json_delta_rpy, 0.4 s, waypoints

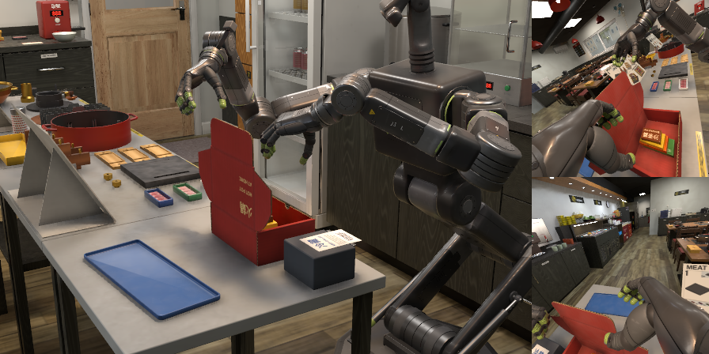R 629 -117 1092, 5 70 -71, 100 1 8, 66, tips 15 6 125, 21 87 126, 4 87 125, -12 88 121, -27 90 109. L 546 112 1012, -1 -35 -94, -67 70 -25, 59, tips 15 -10 125, 21 -83 125, 4 -84 125, -12 -84 121, -27 -86 109. Base. Camera 1339 1355 1443, -48 -82 -31, -86 51 -1

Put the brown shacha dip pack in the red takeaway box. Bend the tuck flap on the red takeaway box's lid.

{"right": {"thumb": {"thumb_x": -0.2, "thumb_y": -0.5, "thumb_z": 0.0}, "index": {"index_x": 0.0, "index_y": -0.3, "index_z": 0.0}, "middle": {"middle_x": 0.0, "middle_y": 0.2, "middle_z": 0.0}, "ring": {"ring_x": 0.0, "ring_y": -0.1, "ring_z": 0.0}, "little": {"little_x": 0.2, "little_y": -0.1, "little_z": 0.2}}, "left": {"position": {"x": 33.2, "y": 17.2, "z": 52.7}, "rotation": {"roll": -10.3, "pitch": 12.6, "yaw": 19.1}, "index": {"index_x": 0.0, "index_y": 0.3, "index_z": 0.0}, "middle": {"middle_x": 0.0, "middle_y": -0.2, "middle_z": 0.0}, "ring": {"ring_x": 0.1, "ring_y": 0.7, "ring_z": 0.0}, "little": {"little_x": 0.1, "little_y": 0.0, "little_z": 0.0}}, "base": {"forward": 0.1, "left": 0.0, "turn_left": 0.0}}
